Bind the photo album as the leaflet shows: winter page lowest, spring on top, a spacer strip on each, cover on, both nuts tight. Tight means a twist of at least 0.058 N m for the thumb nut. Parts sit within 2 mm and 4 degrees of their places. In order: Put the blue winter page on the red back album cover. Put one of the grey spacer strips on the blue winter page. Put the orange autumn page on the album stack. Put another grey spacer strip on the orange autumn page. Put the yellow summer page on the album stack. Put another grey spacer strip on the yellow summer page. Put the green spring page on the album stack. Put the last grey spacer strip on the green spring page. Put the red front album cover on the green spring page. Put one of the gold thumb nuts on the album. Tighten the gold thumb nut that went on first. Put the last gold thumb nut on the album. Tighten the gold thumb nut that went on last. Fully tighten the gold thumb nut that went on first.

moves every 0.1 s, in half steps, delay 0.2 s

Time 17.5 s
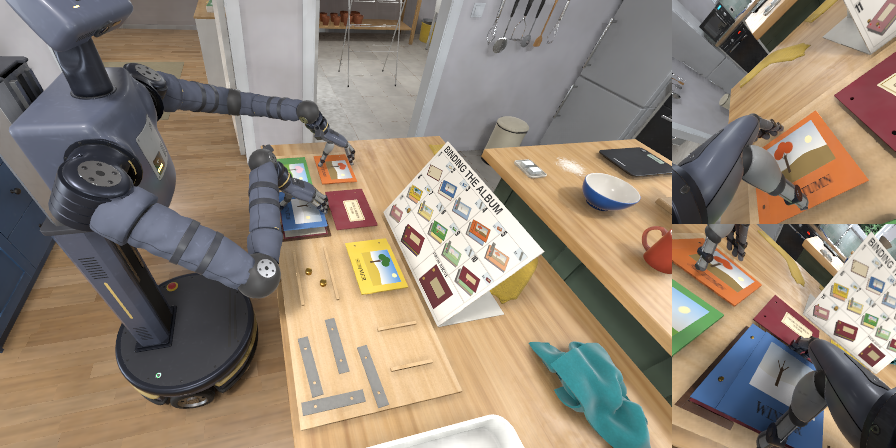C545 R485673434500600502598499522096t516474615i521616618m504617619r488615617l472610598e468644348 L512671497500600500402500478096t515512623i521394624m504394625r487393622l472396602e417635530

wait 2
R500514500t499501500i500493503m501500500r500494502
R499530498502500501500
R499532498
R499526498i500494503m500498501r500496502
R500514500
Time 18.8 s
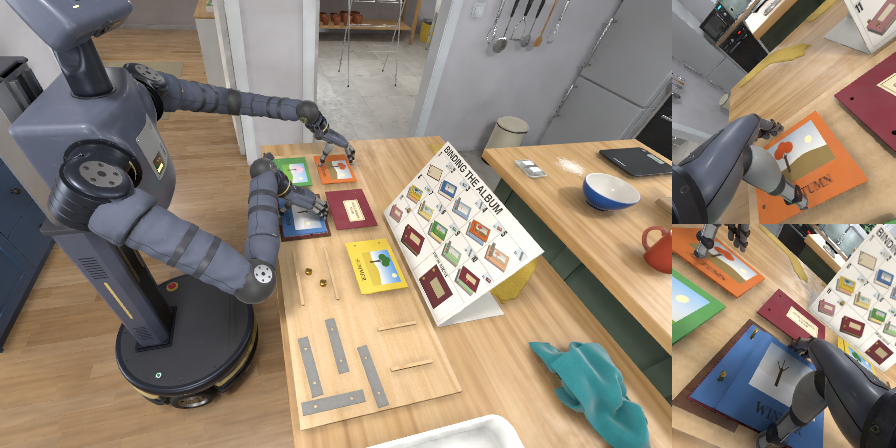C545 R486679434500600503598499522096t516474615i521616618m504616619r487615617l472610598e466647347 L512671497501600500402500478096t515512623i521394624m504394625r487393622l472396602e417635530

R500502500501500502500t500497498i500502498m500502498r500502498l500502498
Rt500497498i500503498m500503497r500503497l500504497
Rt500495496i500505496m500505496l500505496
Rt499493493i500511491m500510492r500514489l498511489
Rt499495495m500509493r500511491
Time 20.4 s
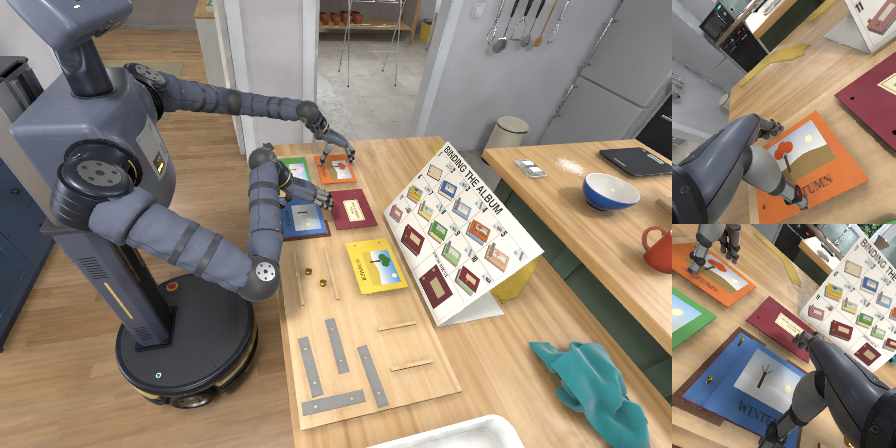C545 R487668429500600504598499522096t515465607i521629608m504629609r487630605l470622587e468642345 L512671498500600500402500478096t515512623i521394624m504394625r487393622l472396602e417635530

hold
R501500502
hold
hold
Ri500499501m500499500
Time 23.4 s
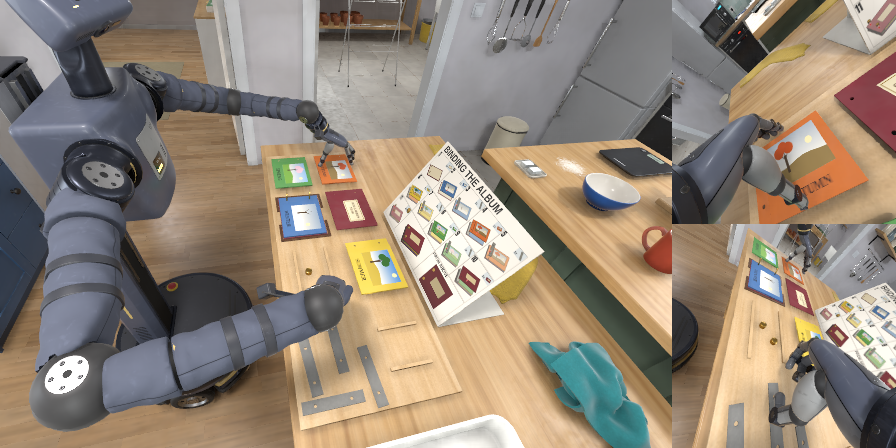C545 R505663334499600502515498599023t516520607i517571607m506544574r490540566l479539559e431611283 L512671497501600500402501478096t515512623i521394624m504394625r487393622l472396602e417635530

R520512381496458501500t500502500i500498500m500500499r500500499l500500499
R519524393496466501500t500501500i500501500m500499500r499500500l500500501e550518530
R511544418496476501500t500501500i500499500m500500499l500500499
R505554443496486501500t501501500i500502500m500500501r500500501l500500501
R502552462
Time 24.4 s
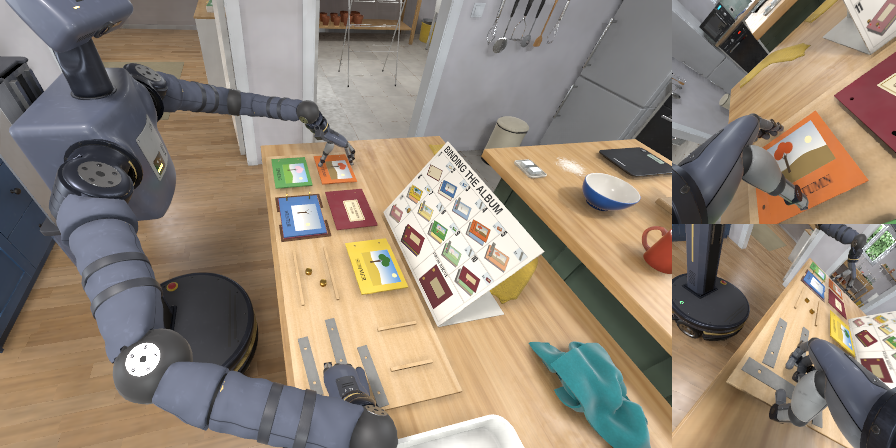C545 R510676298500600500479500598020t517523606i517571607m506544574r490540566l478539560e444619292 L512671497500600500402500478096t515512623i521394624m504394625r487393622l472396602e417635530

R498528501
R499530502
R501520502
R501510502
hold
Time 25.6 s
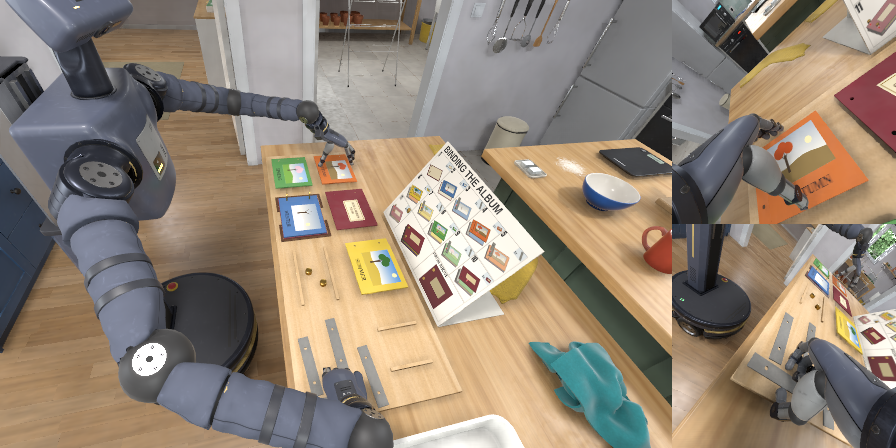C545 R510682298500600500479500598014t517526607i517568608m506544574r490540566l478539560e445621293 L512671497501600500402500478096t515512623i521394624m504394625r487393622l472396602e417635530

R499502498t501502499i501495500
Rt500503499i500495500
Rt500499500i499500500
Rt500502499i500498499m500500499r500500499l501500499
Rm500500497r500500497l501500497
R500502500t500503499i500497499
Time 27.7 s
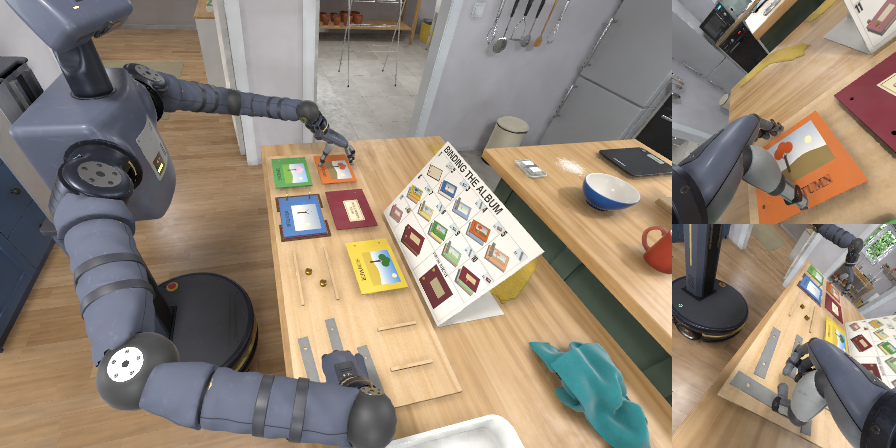C545 R508667306500600500479500598005t517531605i519559607m506545565r490542558l478541552e439616288 L512671497501600500402500478096t515512623i521394624m504394625r487393622l472396602e417635530

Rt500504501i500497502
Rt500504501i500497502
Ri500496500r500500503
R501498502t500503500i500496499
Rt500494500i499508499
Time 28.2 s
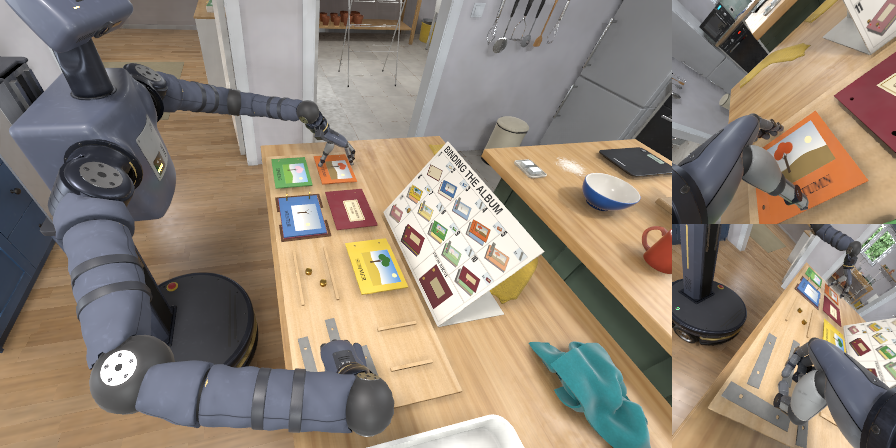C545 R508668305500600500479500598000t517536606i519555608m506543574r490541565l479539559e440616288 L513671497500600500402500478096t515512623i521394624m504394625r487393622l472396602e417635530

Rt500486501i498518500
hold
Rt500490501
Rt499496500
Rt500498499i500501500
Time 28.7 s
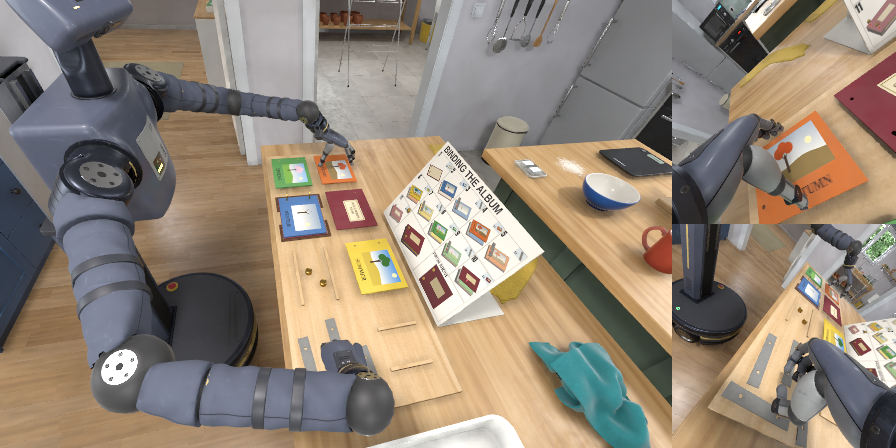C545 R508668306500600500479500598016t517525607i517569608m506544575r490540566l479539559e440616288 L512671497500600500402500478096t515512623i521394624m504394625r487393622l472396602e417635530

hold
R499496498
R500492500
hold
R498498501
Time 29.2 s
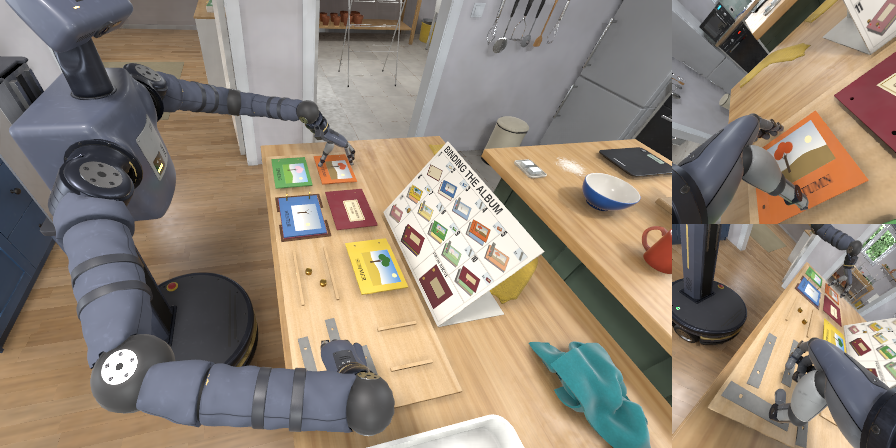C545 R508667306500600500479500598020t517522606i517571608m506544575r490540566l479539559e440616288 L512671497500600500402500478096t515512623i521394624m504394625r487393622l472396602e417635530

hold
hold
R504506482
R507512465
R509528464499502498500
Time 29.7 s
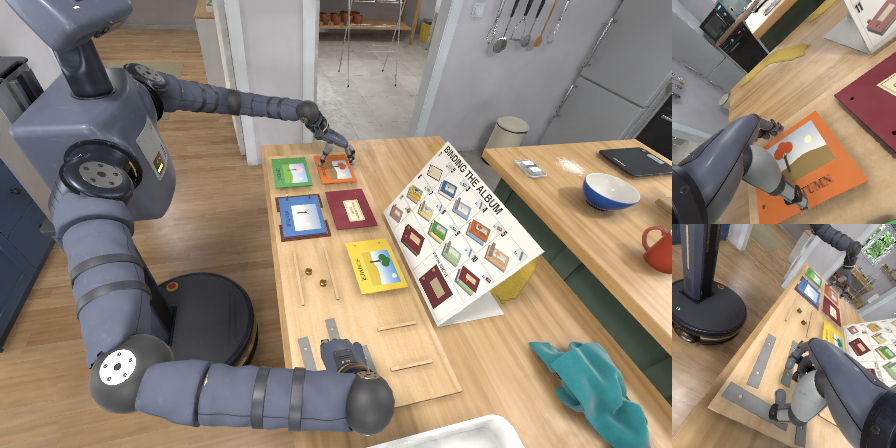C545 R508667304500600500479500598020t517522606i517571608m506544575r490541566l479539559e441616289 L512671497501600500402501478096t515512623i521394624m504394625r487393622l472396602e417635530

R507540473498502499500
R504542482
R501532489
R499518496
hold
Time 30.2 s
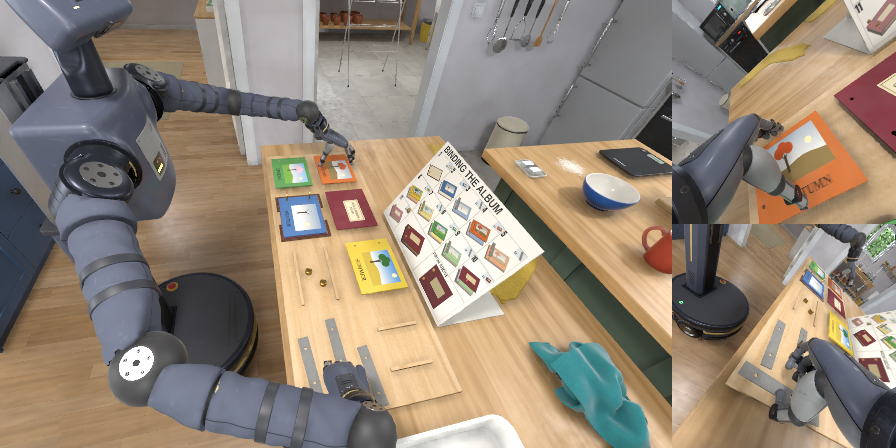C545 R510675298500600499480501598020t517522606i517571608m506544575r490540566l479539559e443619291 L512671497501600500402500478096t515512623i521394624m504394625r487393622l472396602e417635530

R500500500
hold
hold
R501514502
R501526502
R499528502
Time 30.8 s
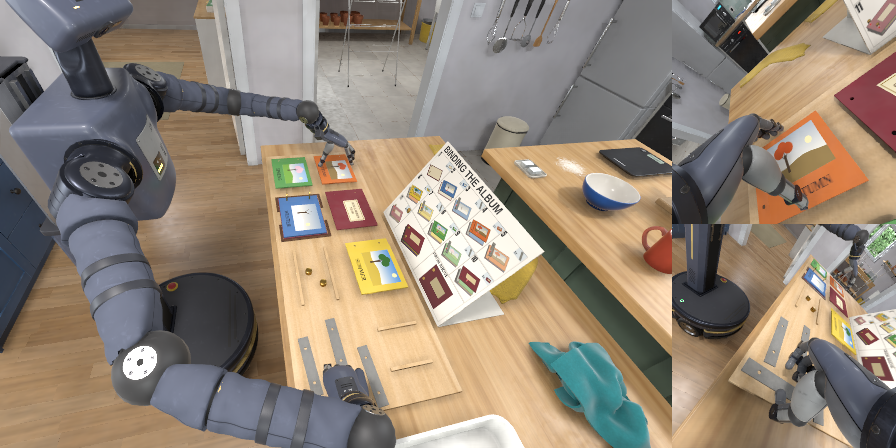C545 R510678298500600499480501598020t517522606i517571608m506544575r490540566l479539559e444620292 L512671497501600500402500478096t515512623i521394624m504394625r487393622l472396602e417635530

R498522501
hold
R500502500
hold
hold
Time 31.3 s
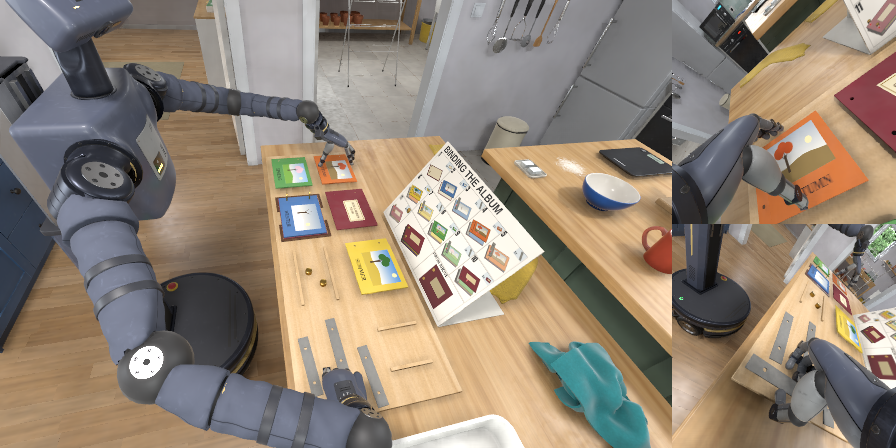C545 R510682298500600499480501598020t517522606i517571608m506544575r490540566l479539559e444622292 L512671497501600500402501478096t515512623i521394624m504394625r487393622l472396602e417635530

Rt500505500i500495500
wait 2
Ri500495500
Rt500501500
Rt500502500i500495500
Rt500503500i500495500
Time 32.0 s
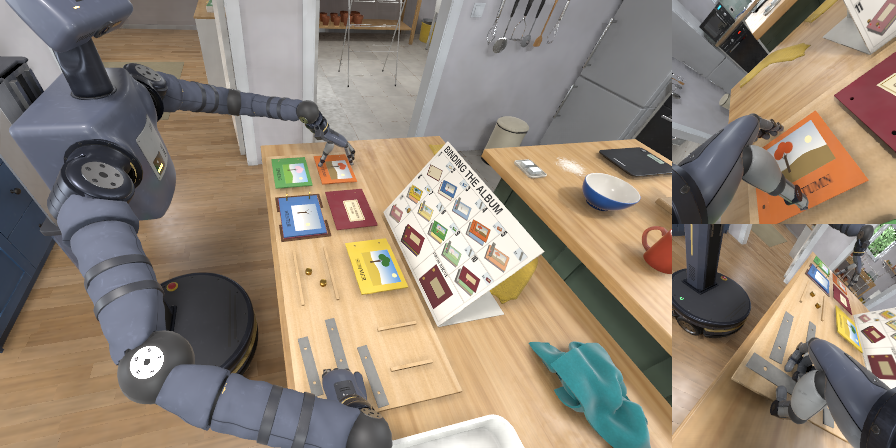C545 R510682298500600499480501598013t517527606i517566607m506544575r490540566l479539559e444622293 L512671497500600500402500478096t515512623i521394624m504394625r487393622l472396602e417635530

Rt500501500i500499500
Rt500502499i500498499m500500499r500500499l500500499
Ri500497498m500500497r500500497l500500497
R500502500t501504498i501496498
R500502500m500500497r500500497
Rm500500497r500500497l501501498
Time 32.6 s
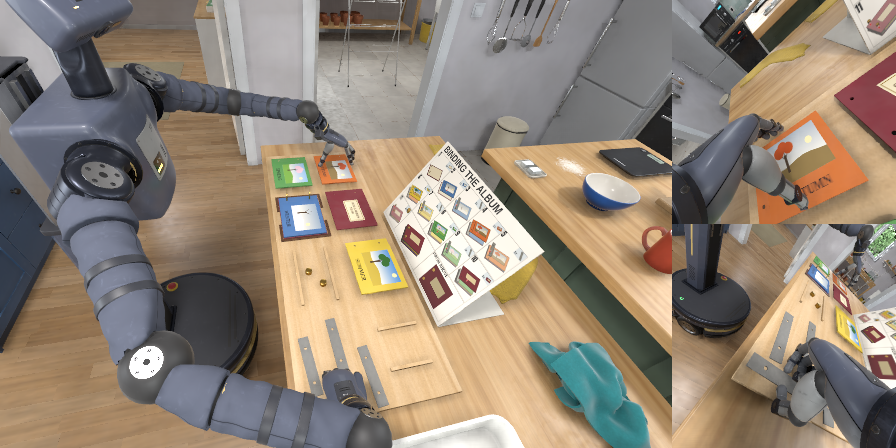C545 R510682298500600499480501598010t517529607i518563608m506544572r490540564l479539557e444622292 L512671497501600500402500478096t515512623i521394624m504394625r487393622l472396602e417635530

Rt500503499m500500497l501501498
hold
Rm500500497r500501498l500501498
R500504500
hold
R500502500
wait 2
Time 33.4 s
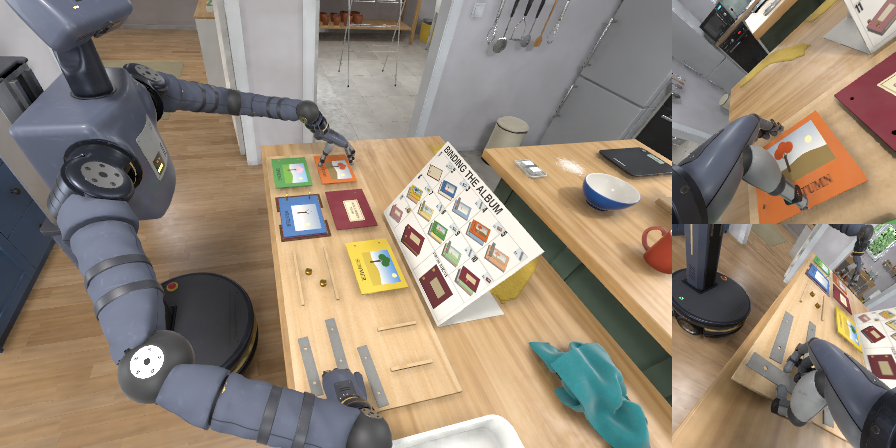C545 R510682298500600499480501598010t518529607i518563608m506544567r490541560l479541554e444622293 L512671497501600500402500478096t515512623i521394624m504394625r487393622l472396602e417635530

R500482500
R499460502
R496436516
R491426537
R483448577
R477480614
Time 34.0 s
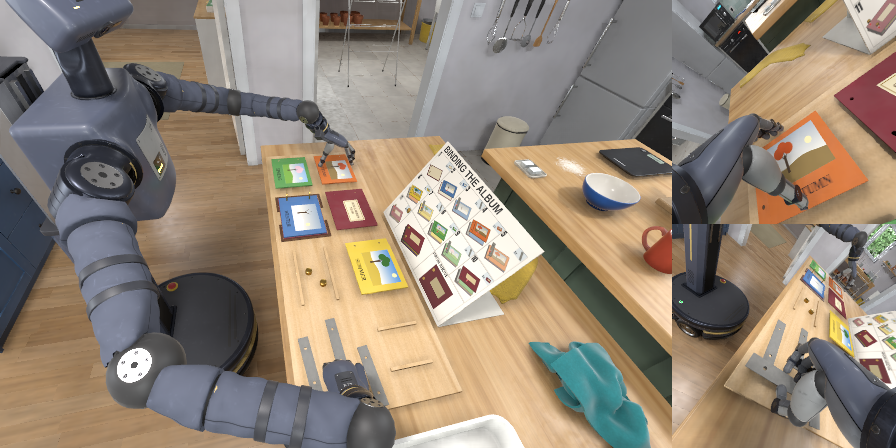C545 R509670301501600499480501598010t518529607i518563608m506544567r490541560l479541554e441618289 L512671497500600500402500478096t515512623i521394624m504394625r487393622l472396602e417635530

R475498631
R478500634502500501500e498502499
R478498634e508508506
R476496635e520510513
R474500633501500502500
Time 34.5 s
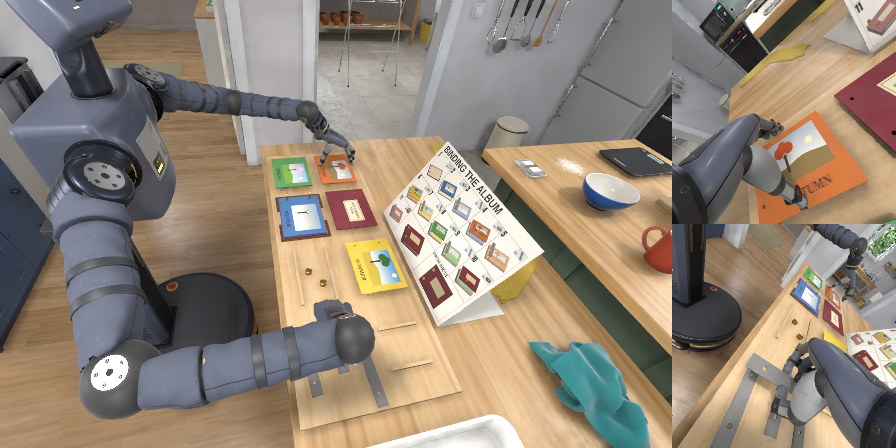C545 R504668331500600498480501598010t518529607i518563608m506544567r490541560l479541554e437617287 L512671497500600500402500478096t515512623i521394624m504394625r487393622l472396602e417635530

R475502631
R475502631
R473502631
R476502633500498500500
R477502632
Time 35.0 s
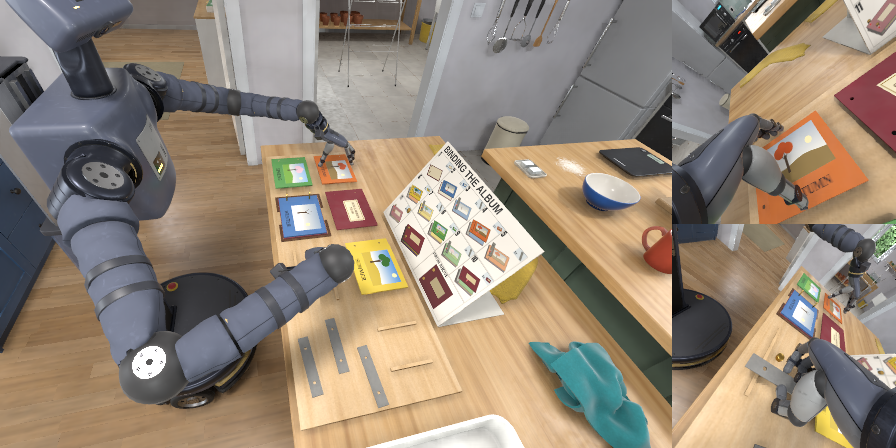C545 R496668366499600498480502598010t518529607i518563608m506544567r490541560l479541554e444623293 L512671497500600500402500478096t515512623i521394624m504394625r487393622l472396602e417635530

R480502634e556528570
R478502634502500501500e556524578
R476500633e556520586
R476498633500500500500e552522594
R476496633500500500500e548518603
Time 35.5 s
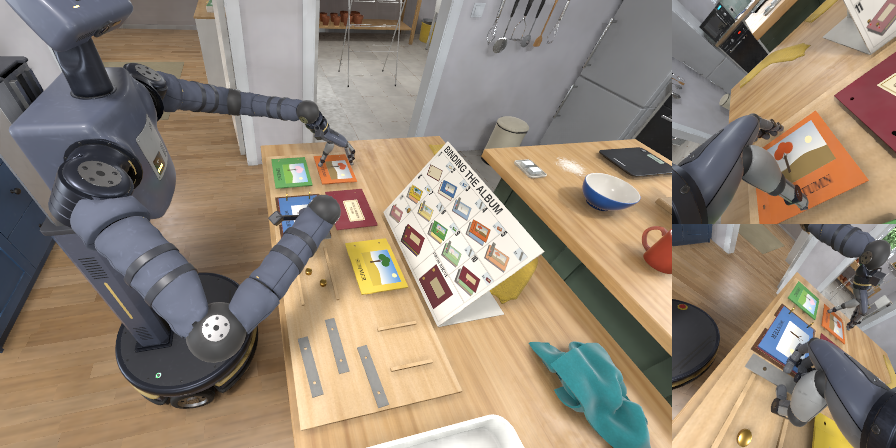C545 R489669405498600498479501598010t518529607i518563608m506544567r490541560l479541554e461632315 L512671497500600500402500478096t515512623i521394624m504394625r487393622l472396602e417635530

R476498635
R478500626
R481500615
R485500597
R487502582
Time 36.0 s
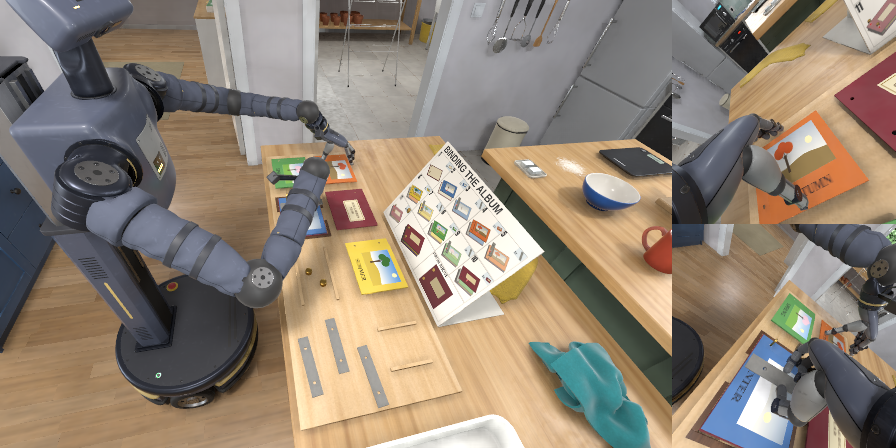C545 R484668436497600497478502598010t518529607i518563608m506544567r490541560l479541554e470636338 L512671497501600500402500478096t515512623i521394624m504394625r487393622l472396602e417635530

R490508556
R491512536
R494510516
hold
hold
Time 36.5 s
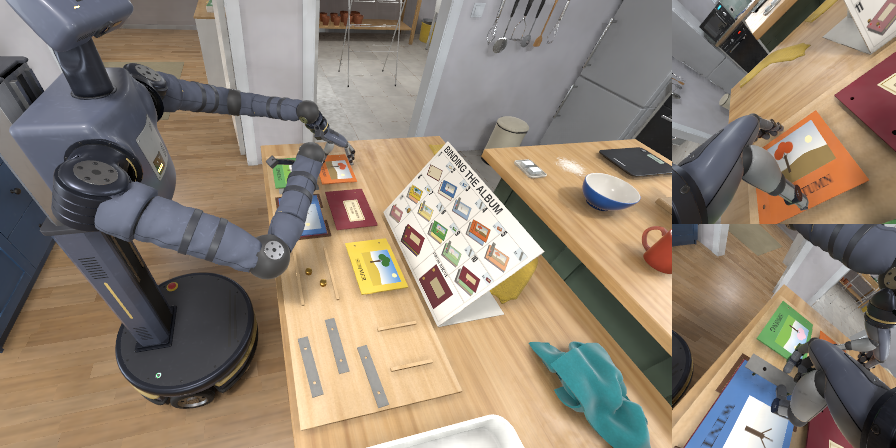C545 R481670453497600498478502598010t518529607i518563608m506544567r490541560l479541554e473637355 L512671497501600500402500478096t515512623i521394624m504394625r487393622l472396602e417635530

hold
R499504498499498502500
R499508498499498504500
R499512498499500504500
R499510498497500505500
R498508499
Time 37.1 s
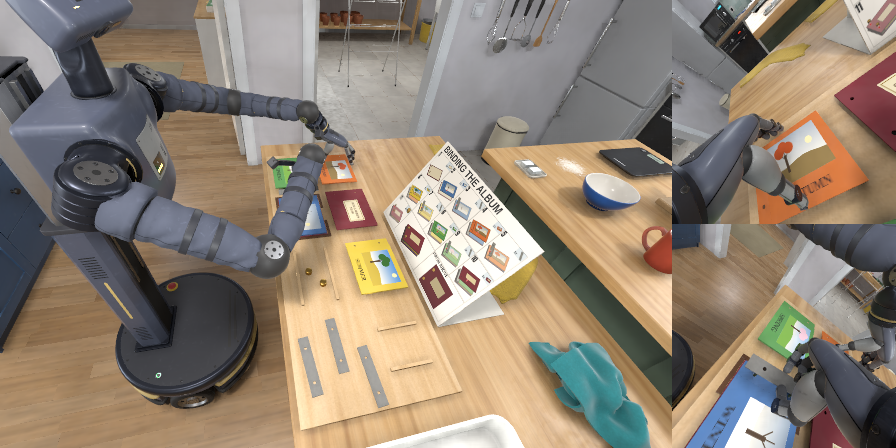C545 R481672453495600497478502598010t518529607i518563608m506544567r490541560l479541554e472638356 L512671497500600500402500478096t515512623i521394624m504394625r487393622l472396602e417635530

R498506501
R498506501
R498506501
R498508501
R498508501
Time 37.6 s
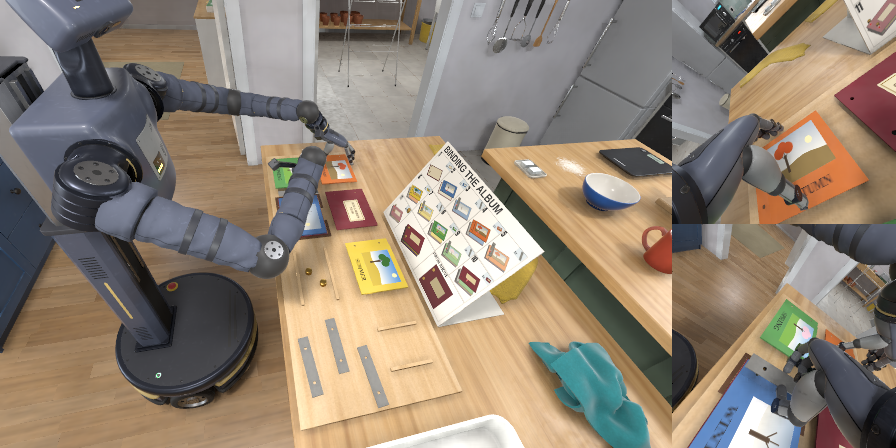C545 R480674453494600496478503597010t518529607i518563608m506544567r490541560l479541554e472638357 L512671497501600500402500478096t515512623i521394624m504394625r487393622l472396602e417635530

R500510500
R500510500
R500510500
R500508500
R500510500
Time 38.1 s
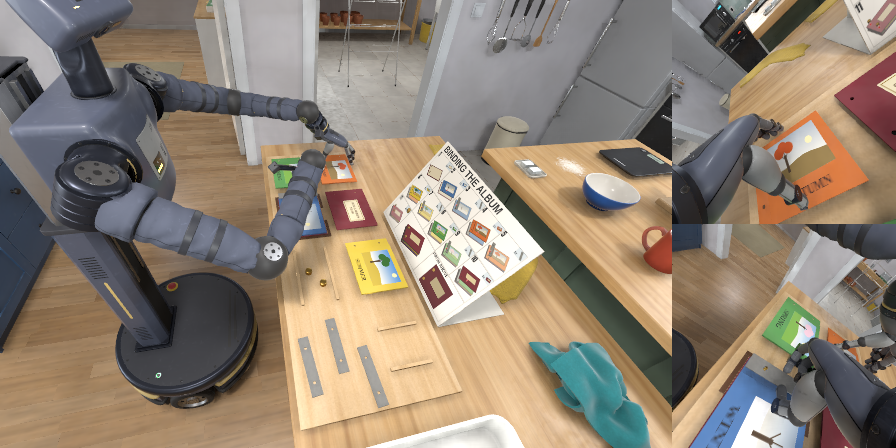C545 R480676453494600496478502597010t518529607i518563608m506544567r490541560l479541554e471639357 L512671497500600500402500478096t515512623i521394624m504394625r487393622l472396602e417635530

R498510501
R498510501
R500510500t500504497i500496499r500501499
R500510500
R500508500
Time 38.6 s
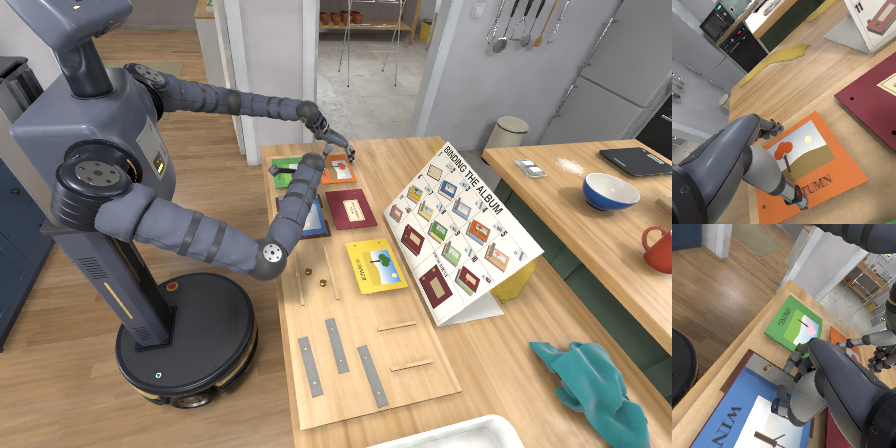C545 R480679453494600496478502597010t518529607i518563608m506544567r490541559l479541554e471641357 L512671497501600500402500478096t515512623i521394624m504394625r487393622l472396602e417635530

R500506500
R500498500
hold
hold
hold
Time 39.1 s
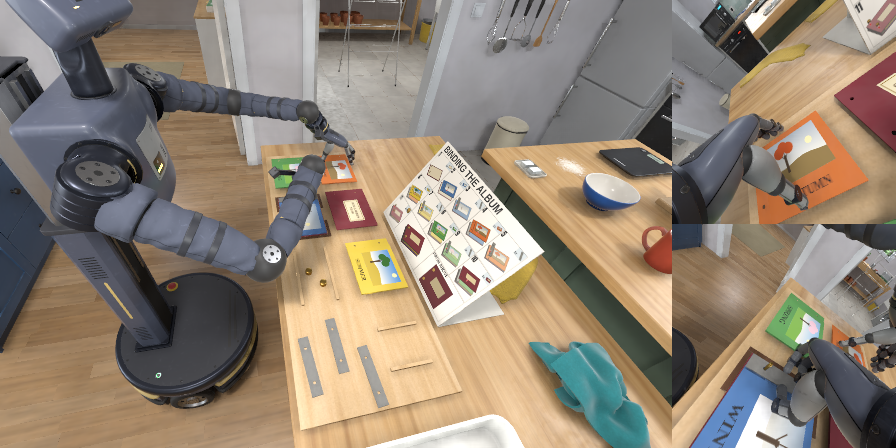C545 R480680453494600496478502597010t517529607i518564609m506544567r490542559l479541553e470641356 L512671497500600500402500478096t515512623i521394624m504394625r487393622l472396602e417635530

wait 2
Lt500501500i500499500
Lt500506498i500493497m500496498r500499499
Lt500514493i500484491m500489494r500492496l500496497
Lt502520487i500478485m500481487r500484490l499489492
Lt502519486i500481486m500481486r500482487l499485488
Lt499511490r500488490l498484486
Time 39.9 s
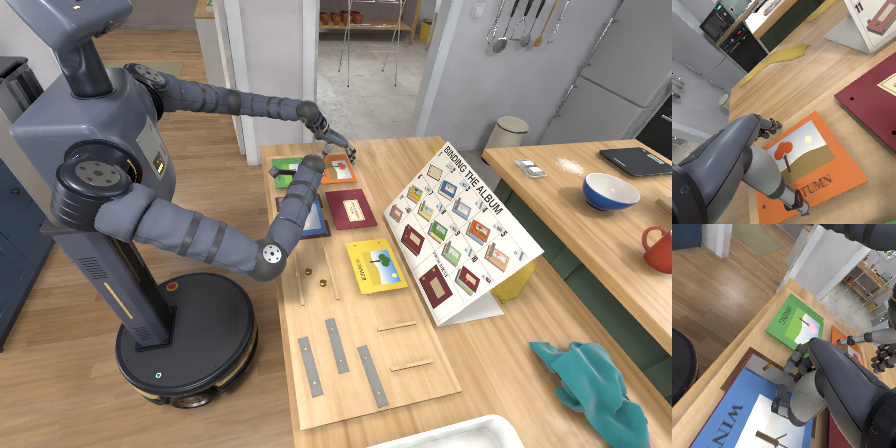C545 R480680453494600496478502597010t517529607i517564609m506544567r490542559l479541553e470641356 L512671497501600500402500478096t515521620i521386621m504387622r487389619l472395602e417635530

Lt499504495i500495494m500493494r500493494
Lt499501497r500494495
Rt500502499i501495498 Ll499496495
Rt500501499i501497499 L498510501t499499500i500502501m500501500r500500501l500499499
Rt500501500i500499500 L496534501t499495504i500505503m500502501
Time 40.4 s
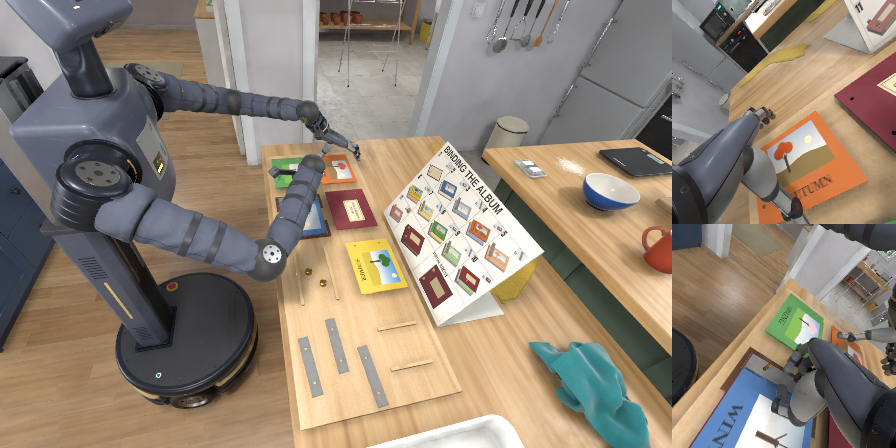C545 R480679453494600496478502597010t517529607i517564609m506544567r490542559l479541553e470641356 L512671497501600500402500478096t516536606i521370607m504370608r487370605l470378587e417635530

R500484500t500499500i500502500 L496548501t500499501i500501500m500501500
R501454498t499497500i499503500 L498542501t500494505i500503502m500502501
R504432482t499495501i499505500 L500526500t500488508i500505503m500504502
R508428452t499494500i499508499m500500503r500500502l500500502 L500512500t500484510i500508505m500505503
R510444444i500506499m500500505 Lr500504503l501503504
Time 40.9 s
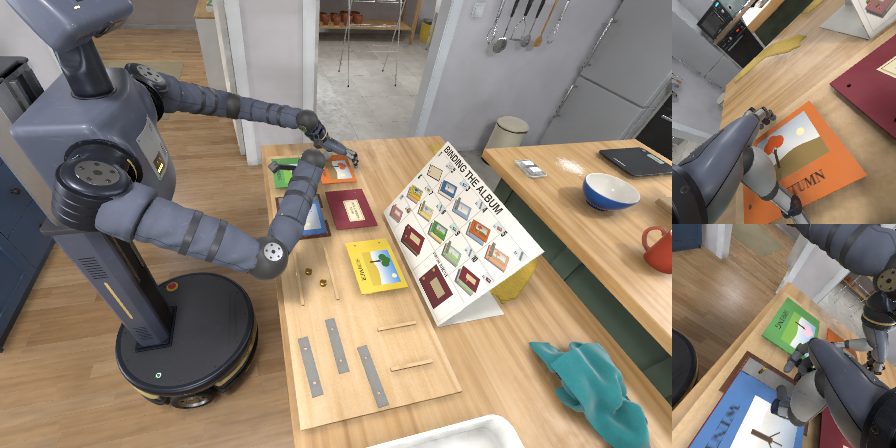C545 R480671452494600496478502597014t517526607i517566609m506544567r490542559l479541553e472638355 L512680498500600500402500478096t515530611i521375610m504373609r487372608l470377586e415638529

R505472465t500498499i500503499m500500506 Lt500495503i500502502r500505504l501504505
R502494491r500500502l500500502 Lt501503498i500499500m500499500
Rm500500503 Lt502505497i500499500r500503502
Rr500500502 Ll500501501
Rr500500502l500500502 Lt500503499i500499500
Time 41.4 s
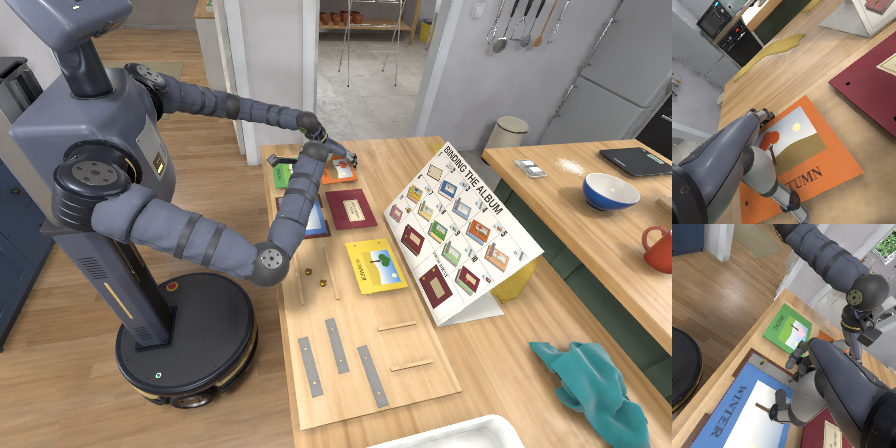C545 R482664444494600496478502597020t517522607i517572608m506544573r490542562l478541556e473635349 L512681498500600500402500478096t515527613i521377612m504375612r488377612l471382592e415639529

R501500496 Lt499501500
R509500464500510500500r500500502 L500498500t499498501i500501500
R520500426500522500500r500499501l500499501 Lt500497502i500502501m500501501r500501501
R527500393499532498500r500499501 L499496498
R531500376498542499500r500499501
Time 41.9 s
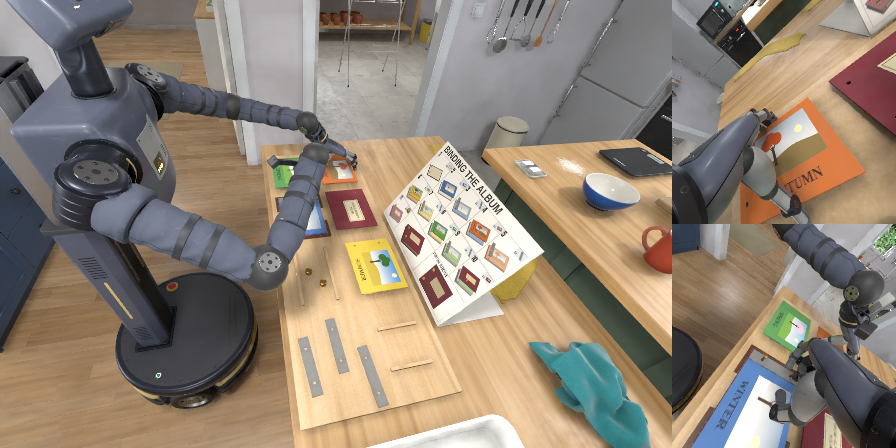C545 R484664437494600496485503599020t517522606i517572608m506544574r490542565l478541558e472635342 L512681498500600500402500478096t515529612i521377612m504375612r487378612l471383592e415639529

R532504371498548499500l501499501 Lr500502501
R532504373498552499500r500499501e443480381 Lt500498501i500501501l501500500
R533504375498556499500e436474387 Lt500497502m500501501r500502501
R533502377499560496500e433468398 L500498500
R533502375499560496500 L500480500i500501501
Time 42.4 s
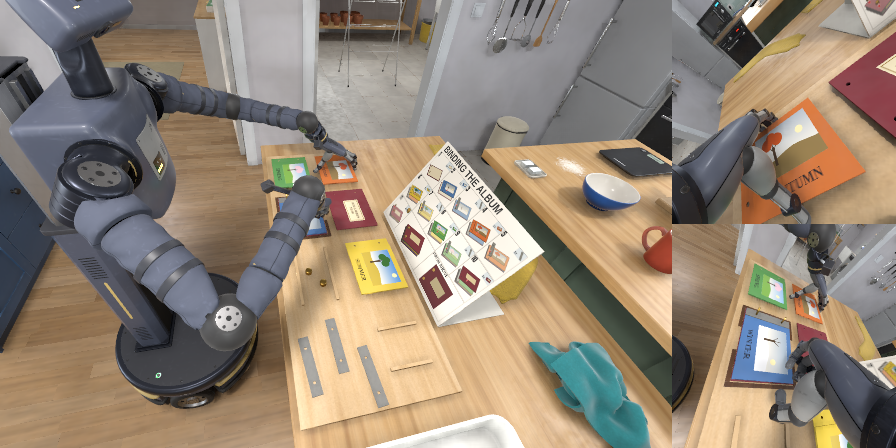C545 R493665403494600498530504595020t517522606i517572608m506544574r490540566l479539560e458631310 L512680498500600500402500478096t515527614i521378613m504376613r487379613l472383593e415639529

R535502375497560497500 L499456498t500497502i500502501m500501501l500501501
R534502373497560497500 L493436481t500497502i500503502m500502502r500501501l500502502
R530504372499558496500 L483430459t500497502i500503502
R500500500500500500500 L500500500t500503498i500499500m500501501r500502502l500503502
Lt500497502i500507505m500508506r500506504l500505504
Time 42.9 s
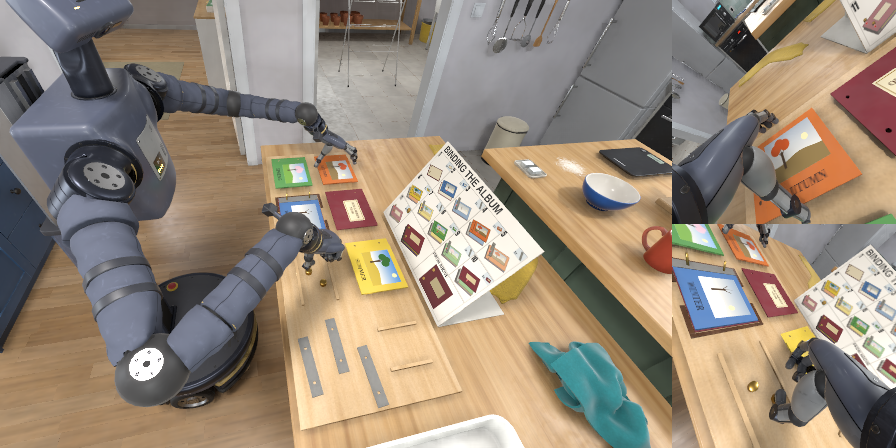C545 R501665373497600499573503569020t517522606i517572608m506544574r490540566l479539560e443623292 L511671495501600500402501478096t515523617i521380614m504378614r487380614l472384594e417636529

Lt500493504i500509507m500511508
Li500510507m500511508r500506504l500505504
Lt500499500i500500499m500499499r500503501l500502501
Lt500495501i500502500m500499499r500504502l500503502
Lt501495501r500502501l500501501
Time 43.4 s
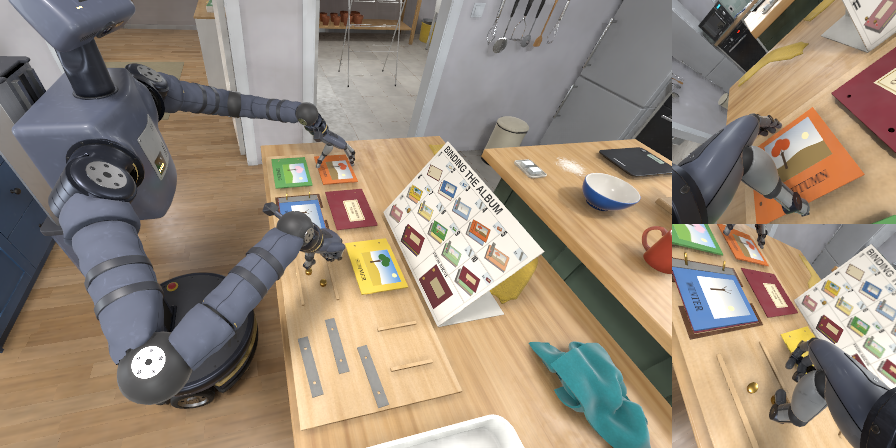C545 R500665377496600499569503573020t517522606i517572608m506544574r490540566l479539560e443624292 L511672496501600500402501478096t515516620i521389621m504389623r487387619l472391599e417637529

Lt500503500i500496498m500496497r500495497l499495497
Lt499516493i500487491m500490493r500489493l498488490
Lt499521487i500486490m500486489r500486489l498486486
Lt500516488i500487490m500488491
Lt498508492r500493494l499494493
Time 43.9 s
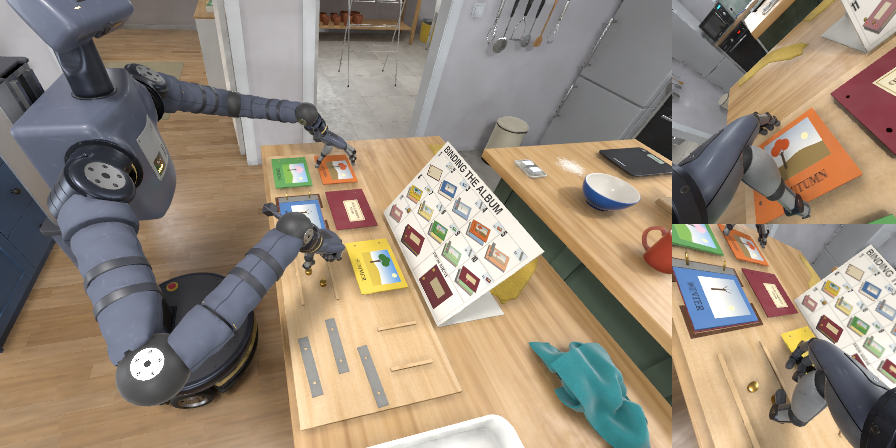C545 R500665377496600499569503573020t517522606i517572608m506544574r490540566l479539560e443624292 L511672496501600500402500478096t515527616i521379614m504378615r487380613l470382591e417637529

Lt500506495r500494495
Lt500502498
L499496498r500497498
L500488500t500500499
L500482500
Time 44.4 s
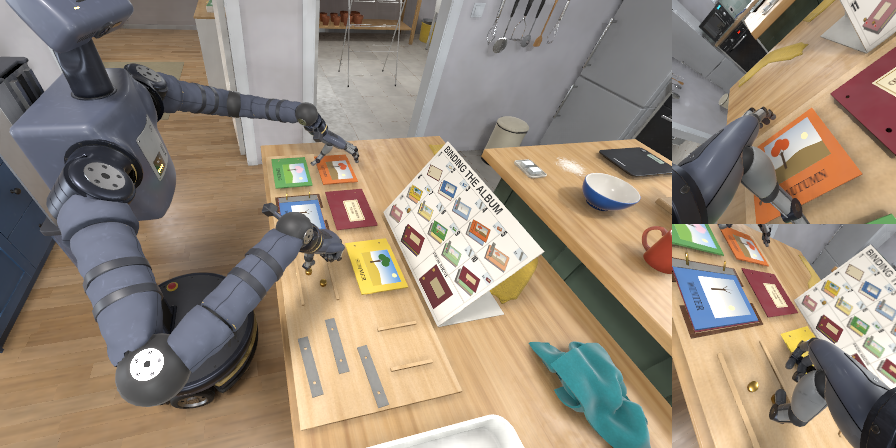C545 R500665377496600499569503573020t517522606i517572608m506544574r490540566l479539560e443624292 L511672496500600500402500478096t515536608i521371608m504371609r487371605l470377586e417637529

hold
hold
hold
L501526504t500499501r500503502l501500500
L502550506502498499500t500497502i500502501m500501500
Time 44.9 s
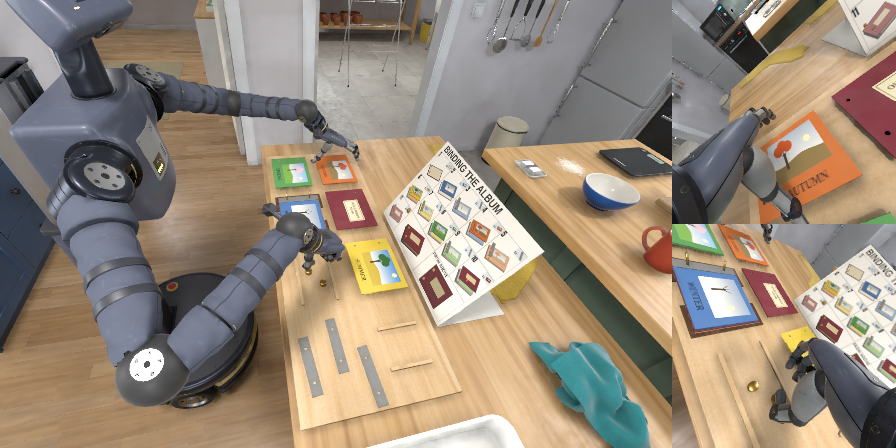C545 R500665377496600499569503573020t517522606i517572608m506544574r490540566l479539560e443624292 L511670496501600500402501478096t515535607i521371608m504371609r487370605l470377586e417636529

L501552504t500498502i500502502m500502502
L502538501i500501501m500501501
L501520502t500497503i500502502m500501501
Lt500501500i500501500
Lt500497502i500503502m500502501
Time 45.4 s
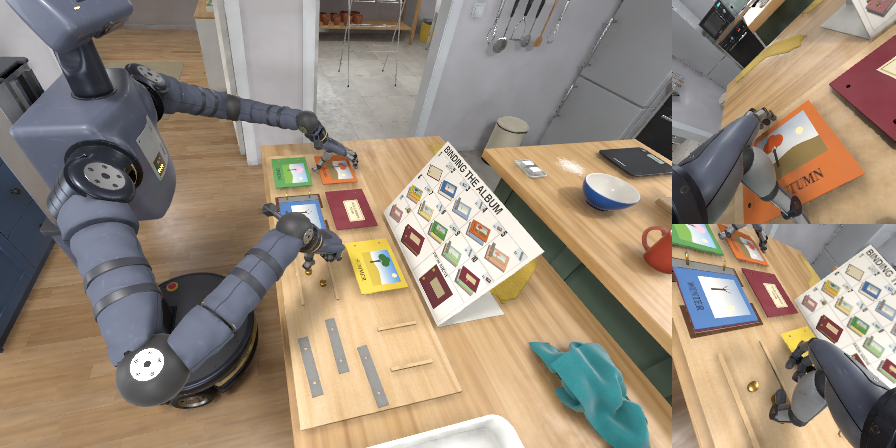C545 R500665377496600499569503573020t517522606i517572608m506544574r490540566l479539560e443624292 L512680497501600501403501477096t515533609i521373609m504372610r487373607l470377587e416640528

Lt500501499i500499500m500501501
R500500494500502500500 Lt500498502i500502502m500504503r500503503l501504504
R509498458500510500500 Lt500492506i500510508m500511509r500511509l502511511
R518498419499522498500 Lt500489508i500512509m500511509l501512511
R524498388501536496500 L499498498i500512508m500511508r500512508l500506506
R525502375501544496500 Lt500499502i500501500m500500499r500501500l500501500
